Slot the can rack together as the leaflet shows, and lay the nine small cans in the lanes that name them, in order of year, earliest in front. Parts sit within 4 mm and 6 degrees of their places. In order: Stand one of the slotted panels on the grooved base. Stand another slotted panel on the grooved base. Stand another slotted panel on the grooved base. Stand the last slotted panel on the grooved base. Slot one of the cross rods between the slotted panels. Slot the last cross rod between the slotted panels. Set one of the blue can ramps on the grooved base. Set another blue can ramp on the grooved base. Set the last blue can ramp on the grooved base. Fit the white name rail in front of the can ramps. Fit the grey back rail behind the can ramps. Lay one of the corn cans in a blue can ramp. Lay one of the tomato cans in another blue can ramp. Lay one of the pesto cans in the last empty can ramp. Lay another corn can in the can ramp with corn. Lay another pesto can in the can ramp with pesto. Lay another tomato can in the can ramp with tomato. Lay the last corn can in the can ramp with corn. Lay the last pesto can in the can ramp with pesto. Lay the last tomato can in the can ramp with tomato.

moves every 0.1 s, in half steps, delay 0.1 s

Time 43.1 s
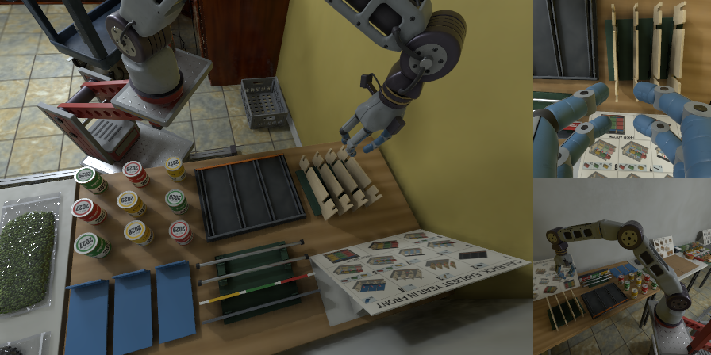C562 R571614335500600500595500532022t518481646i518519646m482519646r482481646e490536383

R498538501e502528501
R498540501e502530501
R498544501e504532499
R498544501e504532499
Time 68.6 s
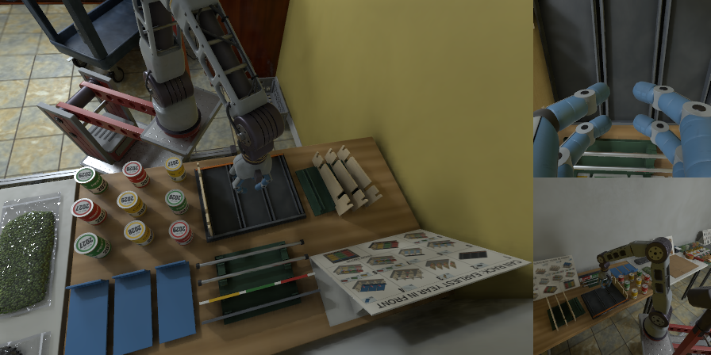C562 R514655329499600500596501529021t518481647i518519647m482519647r482481647e460552393

R597494518
R599492517
R601492519500498500500
R599494519
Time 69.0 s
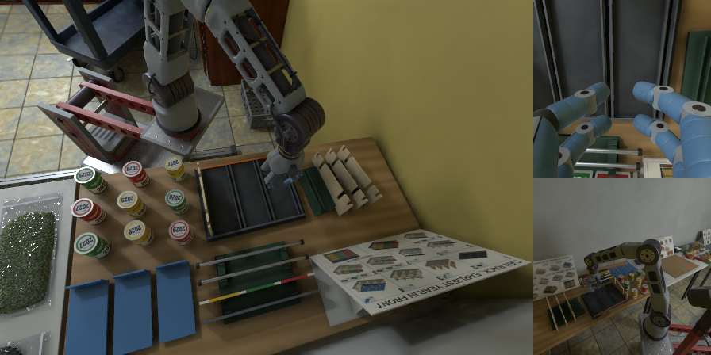C562 R535653332499600500595501530021t518481647i518519647m482519647r482481647e471556389

R597496520499498498500
R599498519
R602498520
R602500520502498499500
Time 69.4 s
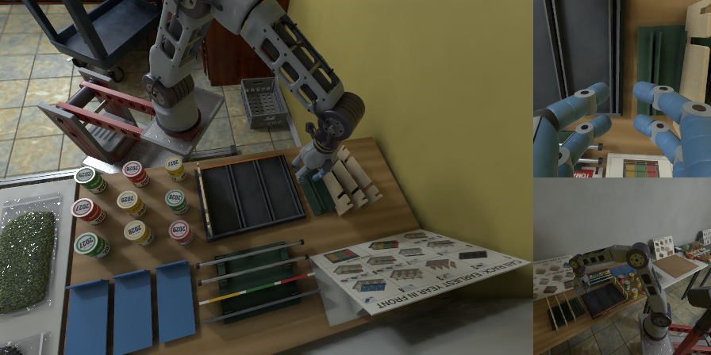C562 R557652337499600500595501531021t518481647i518519647m482519647r482481647e484563387

R600500521
R585502519499498498500
R565500515
R535500506
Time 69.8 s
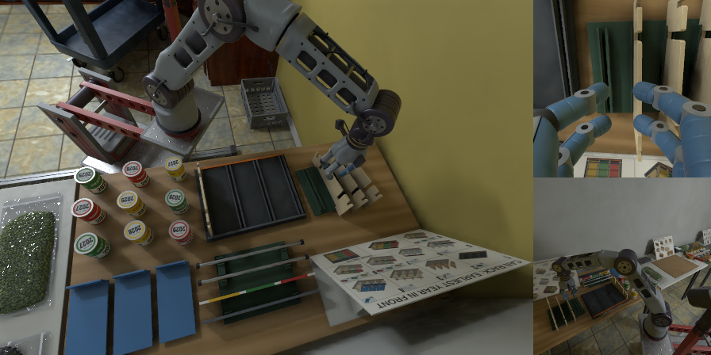C562 R576652341499600500595501533021t518481647i518519647m482519647r482481647e497571385

R511500503
hold
hold
R500522494
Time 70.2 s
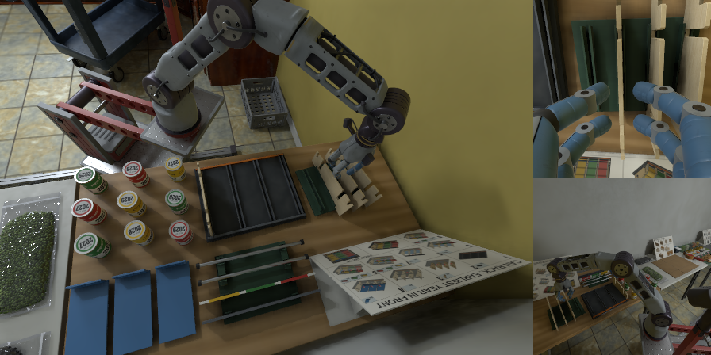C562 R579652342500600500595500532021t518481647i518519647m482519647r482481647e498572385

R501544489t500502500i500498500m500498500r500502500
R503558489t500503499i500497499m500496499r500504499
R502558491t500509497i500487496m500487496r500513496
R500556494t500502500i500498500m500498500r500502500
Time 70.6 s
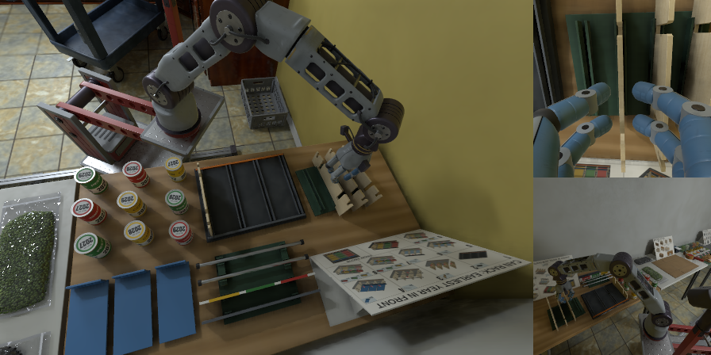C562 R580662340500600500595500532017t518483646i518516646m482516646r482483646e500574383

R499544498t500504499i500493498m500493498r500507498
R500528500t500497502i500503502m500503502r500497502
Rt500502501i500499501m500499501r500502501
Rt500503501i500499501m500498501r500502501
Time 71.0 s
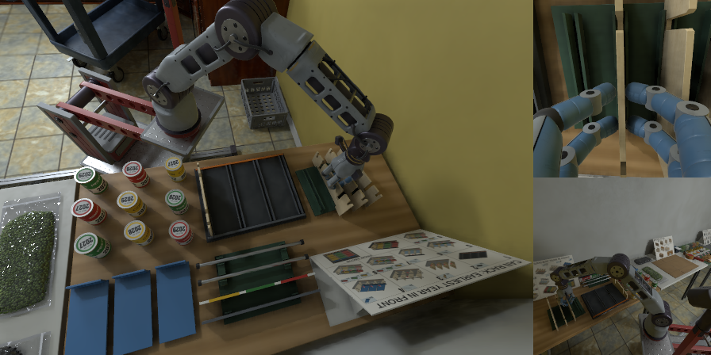C562 R580670340500600500595500532009t518486646i518511645m482511646r482488646e502576382

Rt500505500i500497500r500504500
Rt500505500i500496500m500496500r500505500
R499500498t500505500i500496500m500501500r500499500
Rt500507497i500490496m500490496r500510496
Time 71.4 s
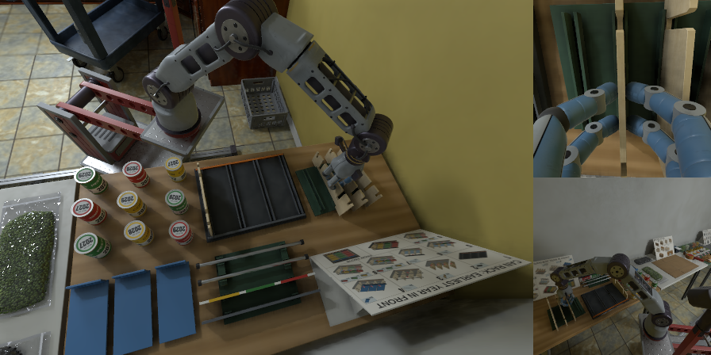C562 R580669340500600500595500532004t519491647i518510647m482510647r482490647e501576382

R500498500t500516490i500476486m500475486r500524486
R501482502t500525484i500465476m500464476r500536476
R501462502t500525484i500464475m500464475r500536475
R498454501i500465476m500465476r500535476
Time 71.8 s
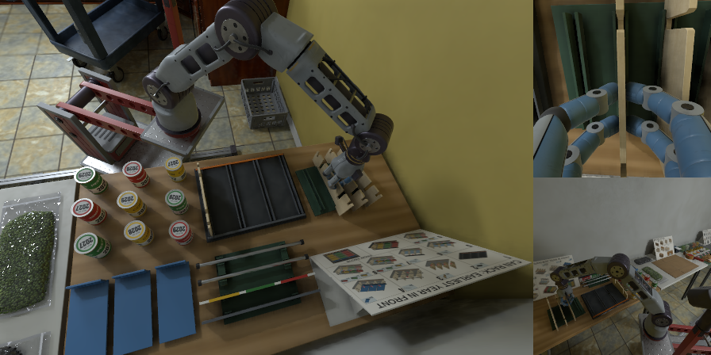C562 R580667340500600500595500532000t519493646i518508645m482508645r482492645e501575383

R498458499
R499474498
hold
hold
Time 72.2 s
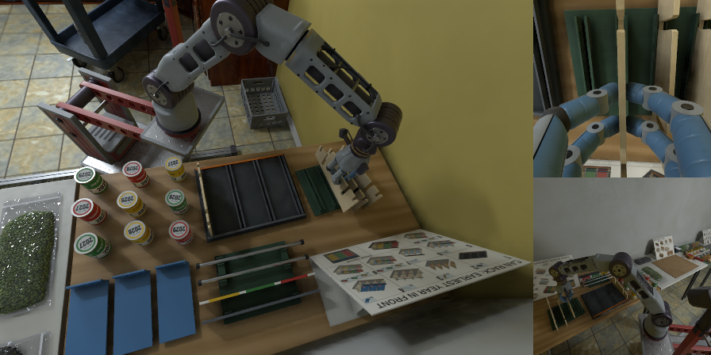C562 R580660339500600500595500532000t519493645i518508645m482508645r482493645e499574383

hold
R470500496
R438498493
R414494490502502501500
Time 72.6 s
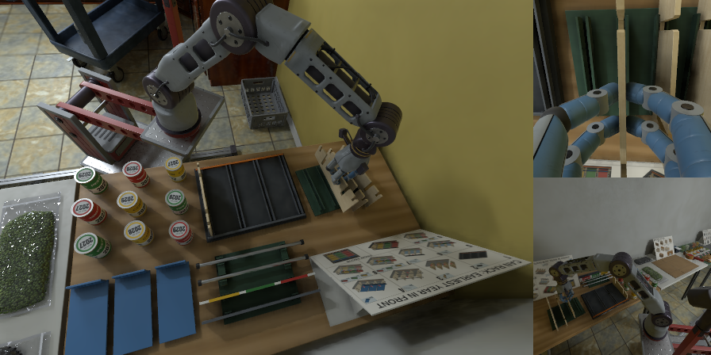C562 R575660339500600500595500532000t519493645i518508645m482508645r482493645e495570384

R403496489
R398494486502502501500
R400494485
R400494485501502502500
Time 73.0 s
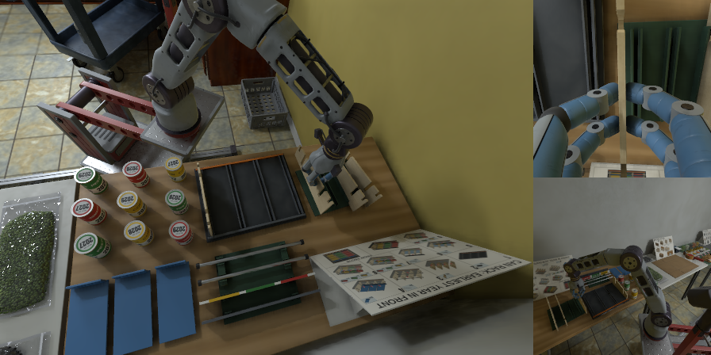C562 R554659336499600502595500531000t519493645i518508645m482508645r482493645e481561386

R398494486501502502500
R397496484502502501500
R399498483502502501500
R400500485501502502500
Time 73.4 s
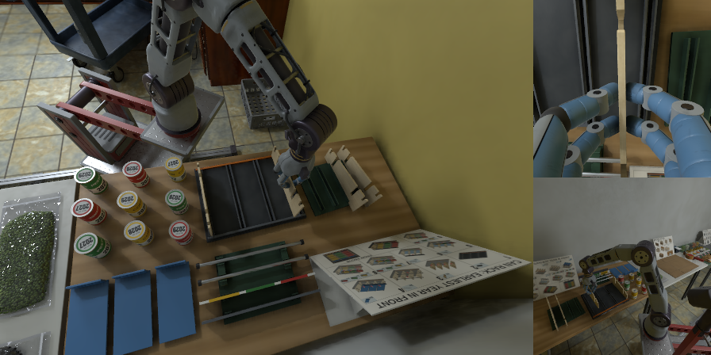C562 R532658333499600503595500530000t519493645i518508645m482508645r482493645e468555389

R399502488501502502500
R400510485501502502500
R404518484502502501500
R418520489
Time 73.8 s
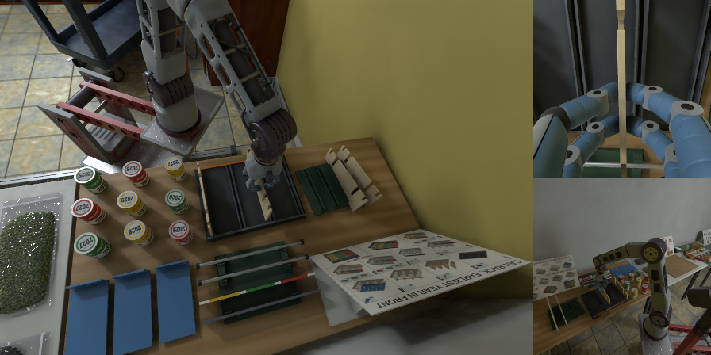C562 R511660329499600504596500528000t519493645i518508645m482508645r482493645e458552392

R433518492501502502500
R463510496
R487504500
hold
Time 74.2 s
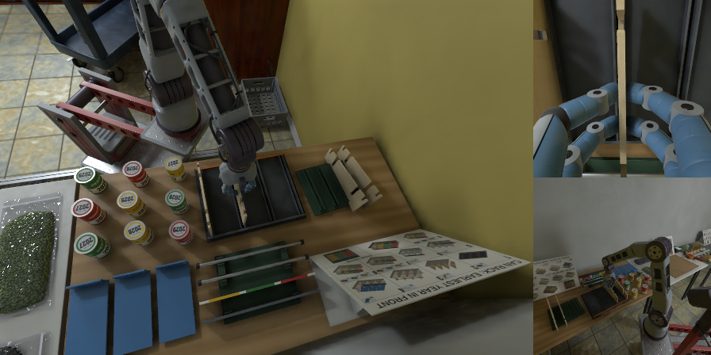C562 R499663328499600504596500527000t519493645i518508645m482508645r482493645e454551392

hold
R499504498
R498510499
R498516501
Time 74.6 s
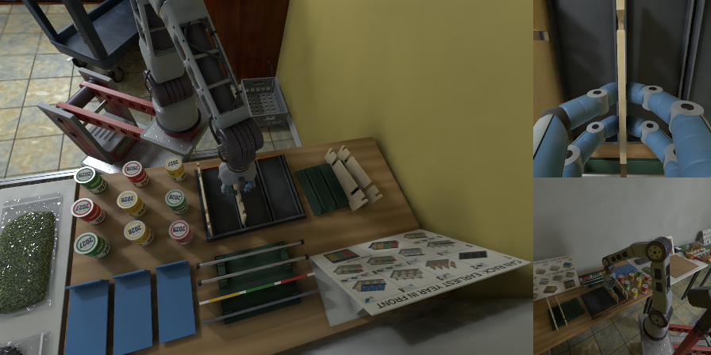C562 R499664328498600504596501527000t519493645i518508645m482508645r482493645e455552392

R500518500
R504512491
R503506482
R500506487498500499500
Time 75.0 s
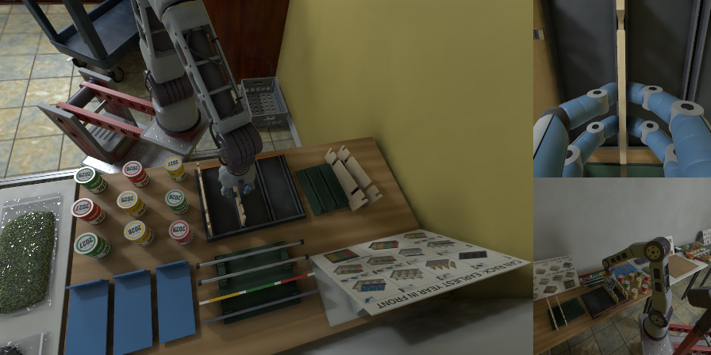C562 R499667327498600504596501527000t519493645i518508645m482508645r482493645e456553389

R500508500495500497500
R499508504493500498500
R500508506
R499506504498500499500
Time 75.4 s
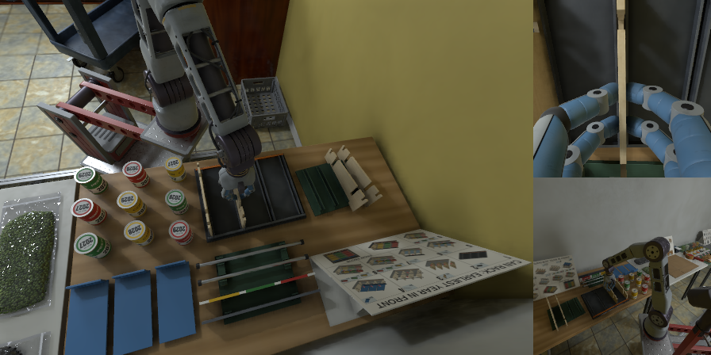C562 R499668326499600501596500527000t519493645i518508645m482508645r482493645e456552391

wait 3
R501504502t500512494i500480490m500481491r500519491
Rt501500500i500499500m500499500r500501500
Rt500499500i500501500m500501500r500499500
hold
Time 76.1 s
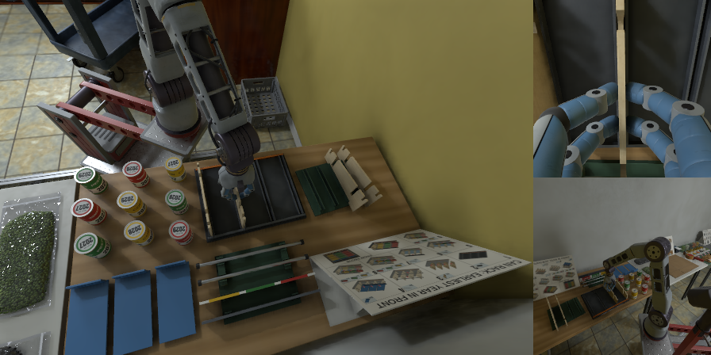C562 R499668327500600500596500527003t519491646i518510646m482509646r482491646e455552391

R499502502t500500499m500500499r500500499
R500492500t500499500i500500499m500500499
R500468500t500495500i500504500m500504500r500496500
R505444503t500497500i500503500m500503500r500497500
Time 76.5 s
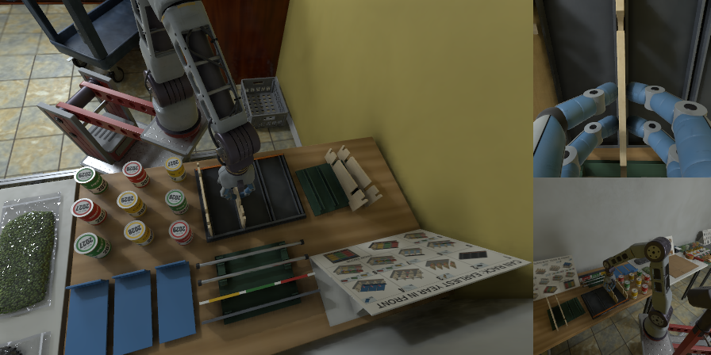C562 R499666327500600500596500527006t519489646i518511646m482511645r482489646e455552392

R531436508500498500500t500495500i500506500m500506500r500494500
R563442515t500495501i500506501m500506501r500494501
R587460519t500495501
R598476522500498500500r500497501
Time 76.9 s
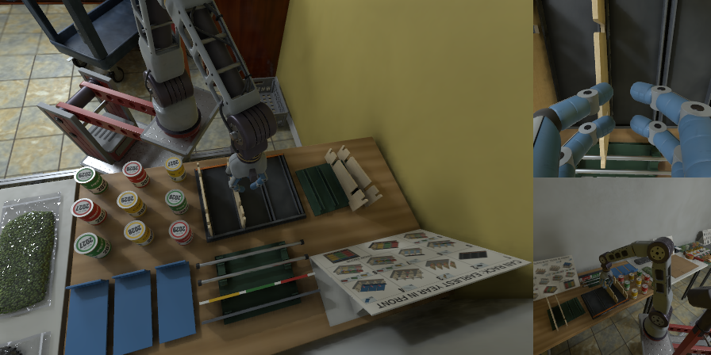C562 R508654329500600500596500528017t519484646i518517646m482517646r482484646e454551395

R604490522r500498500
R606492521
R606500519r500499500
R604502520500498500500
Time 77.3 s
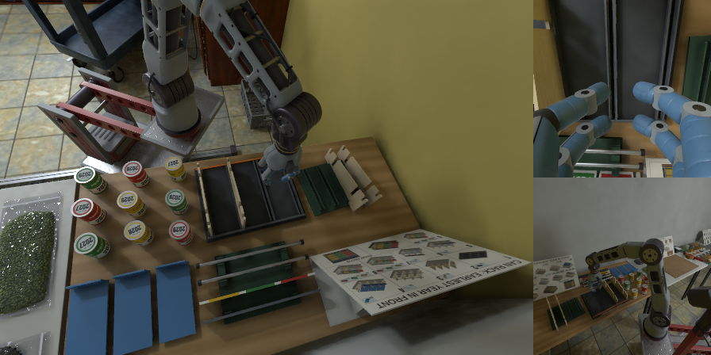C562 R533652334499600500596501529021t519481647i518519647m482518646r482481646e467555392

R604502520
R604500520499498498500
R604502520501498498500
R604504520
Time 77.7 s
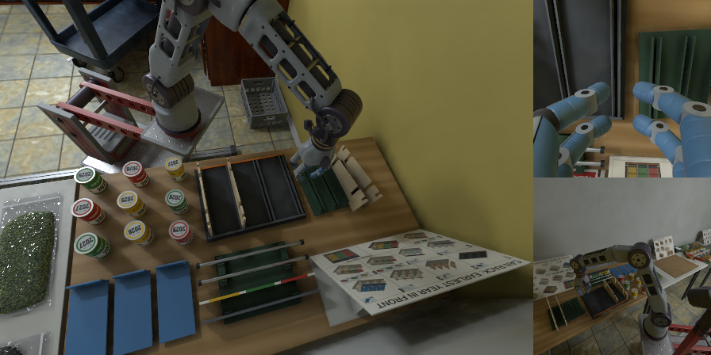C562 R553652338499600500595501530021t519481647i518519647m482518646r482481646e478559389

R602504520499498498500
R598500522
R597498520500498500500
R597500518
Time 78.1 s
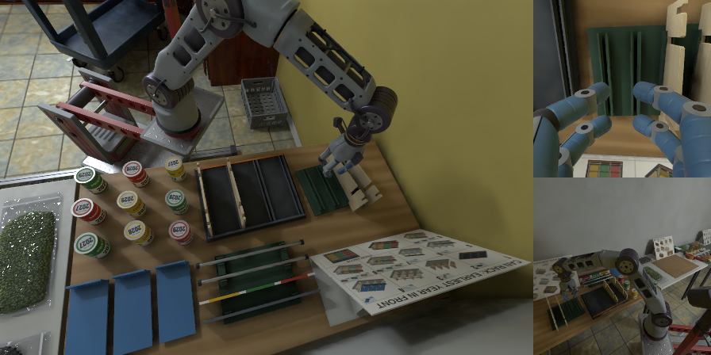C562 R577652344499600500595501532021t519481647i518519647m482518646r482481646e496570386

R586502517499498498500
R567500514
R537498506
R513500502
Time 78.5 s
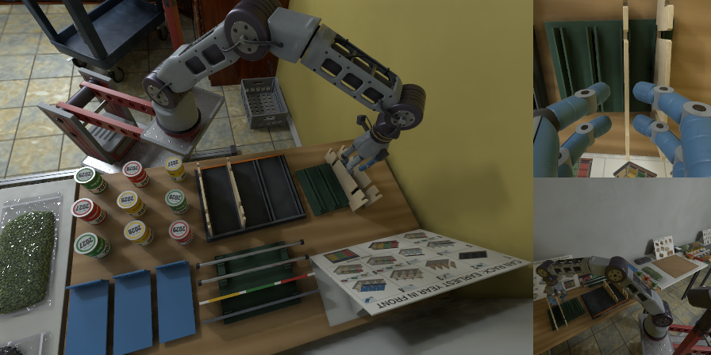C562 R592652346499600500595501533021t519481647i518519647m482518646r482481646e507579386

hold
hold
R500520494
R503542489t500502500i500498500m500499500r500501500
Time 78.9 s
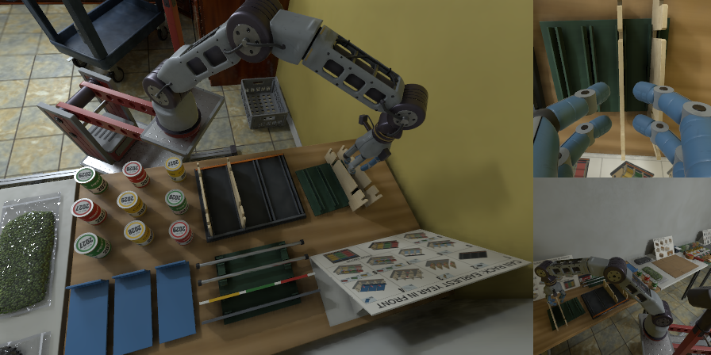C562 R592654346500600500595500533021t519481647i518519647m482518646r482481646e507579385

R503558489
R502558493t500507498i500491497m500491497r500509497
R501554496t500502500i500499500m500499500r500501500
R499544498t500502500i500498500m500498500r500503500
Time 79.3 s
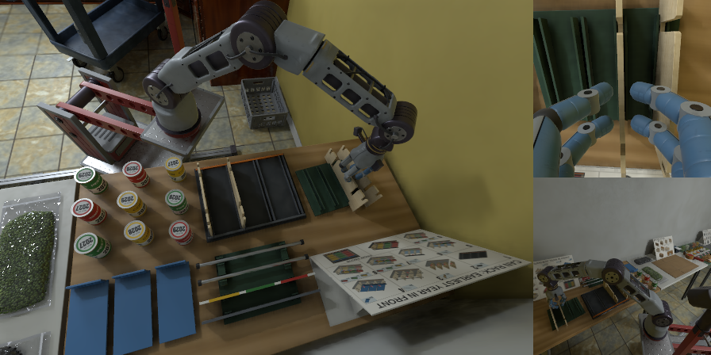C562 R593666344500600500595501533011t519486646i518513645m482513645r482486645e509583384

R500526500t500503501i500498502m500499502r500502502
R500510500t500504500i500497501m500497501r500503501
Rt500505500i500495500m500496500r500504500
Rt500505500i500494500m500495500r500506500
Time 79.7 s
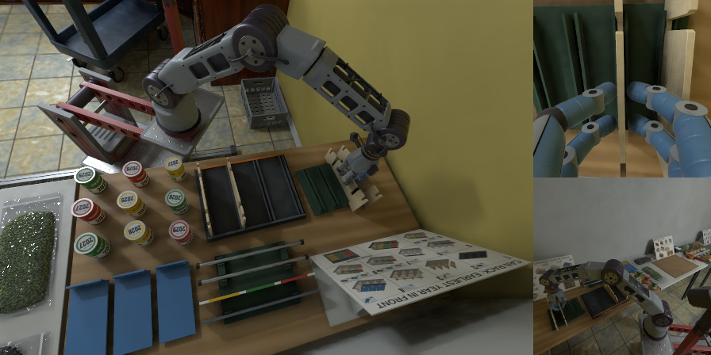C562 R593670344500600500595500533006t519490646i518512647m482512647r482488647e510583383

Rt500505500i500494500m500495500
R500500500t499500500i500499500m500495500r500505500
Rt500505497i500491496m500493497r500507497
R500496500t500516491i500476487m500479488r500521488
R500480500t500526485i500465477m500467478r500534477
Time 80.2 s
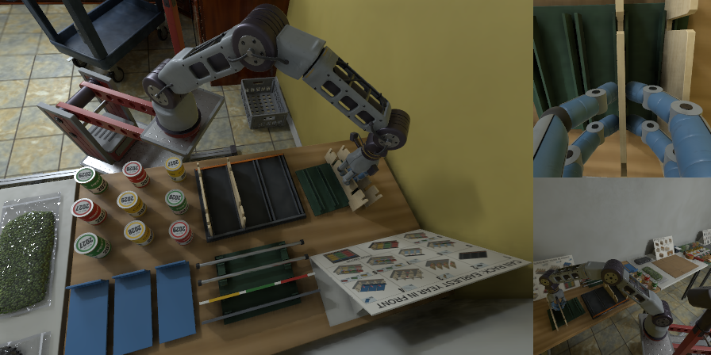C562 R593669344500600500595500533003t518491647i518510647m482510647r482491647e510583383

R501460502t500528483i500462473m500464475r500537474
R500454500t500527484r500536475
R499460498
R499476498t500526484r500535476
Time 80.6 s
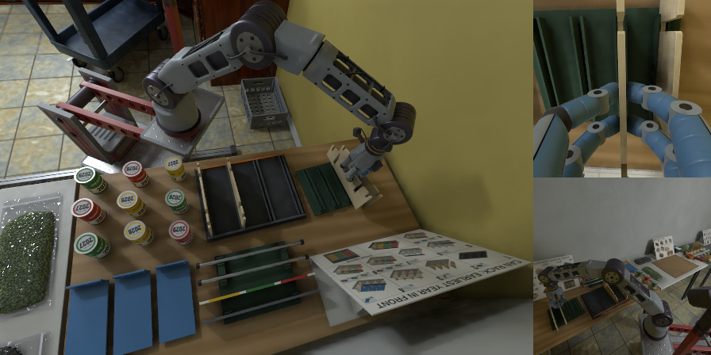C562 R593662344500600500595500533000t519493646i518508646m482508646r482493646e508581384

hold
hold
hold
R470500496
